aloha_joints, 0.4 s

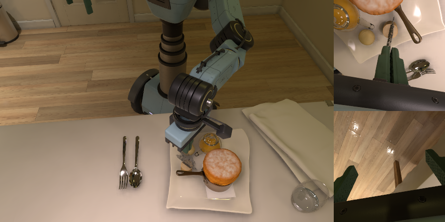R joints 110 30 -83 101 -69 103 -106, 399 -105 284, 0 0 -100, 0 100 0, 110. L joints 79 43 -50 43 61 -106 -98, 551 505 140, -2 -1 -100, 100 -1 -2, 2. Torso joints 165. Camera 825 687 684, -47 -43 -77, -65 76 -2
[1.383, 0.757, -0.877, 0.743, 1.059, -1.850, -1.714, 0.02, 1.919, 0.524, -1.453, 1.763, -1.211, 1.791, -1.844, 1.00, 0.165]

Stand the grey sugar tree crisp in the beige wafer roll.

[1.379, 0.760, -0.876, 0.750, 1.060, -1.850, -1.711, 0.24, 1.919, 0.524, -1.453, 1.763, -1.211, 1.791, -1.844, 1.00, 0.164]
